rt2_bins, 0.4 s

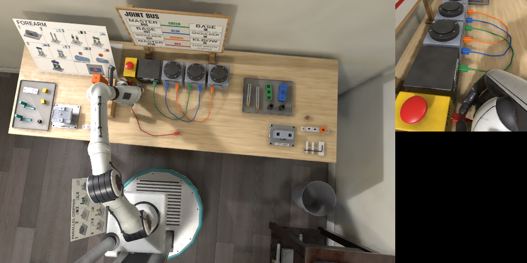R 745 105 837, 54 25 -80, -21 -89 -41, 1, tips 22 50 154, 26 82 157, 9 64 89, -14 61 79, -31 60 72. Base. Camera 322 -262 2205, 14 1 -99, 5 -100 0

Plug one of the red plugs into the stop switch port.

0 131 127 128 128 128 126 255 128 128 128 128 128 128 128 128 128 128 128 128 128 128 128 128 128 128
